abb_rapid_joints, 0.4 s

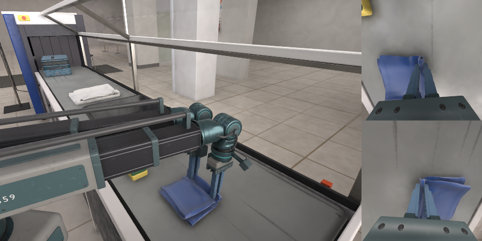R joints 55 104 100 -1 -96 -102, 376 -650 29, -8 8 -99, -72 69 11, 10. L joints -61 231 236 2 -96 -73, 457 -571 29, -7 7 -99, 72 -68 -10, 10. Torso joints 528. Camera -138 -611 529, 90 13 -42, 13 -99 -1
T_ROB_R: MoveAbsJ [55.2,103.9,100.0,-1.3,-96.1,-101.7], vmax, fine, tool0;
T_ROB_R: g_MoveTo 9.6;
T_ROB_L: MoveAbsJ [-60.7,231.1,236.2,1.7,-95.6,-72.6], vmax, fine, tool0;
T_ROB_L: g_MoveTo 9.7;
Set_torso [527.7];

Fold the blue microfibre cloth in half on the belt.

T_ROB_R: MoveAbsJ [55.3,102.3,98.4,-1.0,-94.7,-101.8], vmax, fine, tool0;
T_ROB_R: g_MoveTo 33.6;
T_ROB_L: MoveAbsJ [-60.8,230.3,235.4,1.4,-94.6,-72.6], vmax, fine, tool0;
T_ROB_L: g_MoveTo 33.7;
